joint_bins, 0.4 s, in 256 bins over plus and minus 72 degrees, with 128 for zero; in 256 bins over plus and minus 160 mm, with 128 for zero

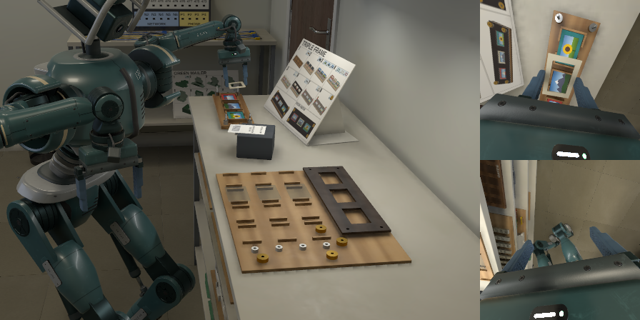R joints 116 72 -98 131 -73 97 -95, 320 -273 939, 0 0 -100, -44 -90 0, 110. L joints 90 137 -75 93 -85 100 -95, 57 672 935, 12 1 -99, -78 -62 -10, 56. Torso joints 282. Base. Camera 1120 -1107 1513, -46 80 -39, 86 51 3

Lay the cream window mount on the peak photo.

128 128 128 128 128 128 128 255 133 127 117 110 123 121 110 109 127 128 128 128
